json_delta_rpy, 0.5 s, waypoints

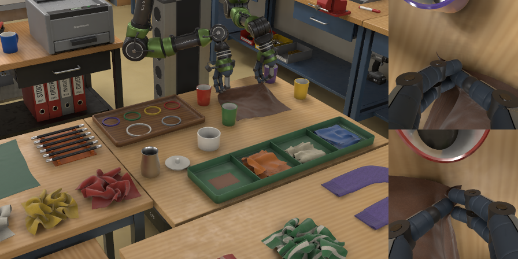R 239 -19 49, -18 1 -98, -98 4 18, 0, tips 0 -9 144, 12 3 146, -12 3 144. L 250 192 48, -18 0 -98, 94 29 -17, 0, tips 0 5 144, 12 1 145, -12 -4 147. Base. Camera 1860 -1159 1003, -73 46 -50, 52 85 1

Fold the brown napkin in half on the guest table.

{"right": {"position": {"x": -1.6, "y": 0.5, "z": 5.2}, "rotation": {"roll": 0.3, "pitch": 3.6, "yaw": 2.0}, "thumb": {"thumb_x": 0.0, "thumb_y": 13.6, "thumb_z": -6.5}, "index": {"index_x": 0.0, "index_y": -12.2, "index_z": -6.0}, "middle": {"middle_x": 0.0, "middle_y": -7.2, "middle_z": -3.9}}, "left": {"position": {"x": -10.6, "y": 0.4, "z": 5.1}, "rotation": {"roll": 0.2, "pitch": 4.0, "yaw": 1.8}, "thumb": {"thumb_x": 0.0, "thumb_y": -16.0, "thumb_z": -8.3}, "index": {"index_x": 0.0, "index_y": 10.7, "index_z": -5.5}, "middle": {"middle_x": 0.0, "middle_y": 13.4, "middle_z": -6.6}}, "base": {"forward": -0.1, "left": 0.1, "turn_left": 0.0}}
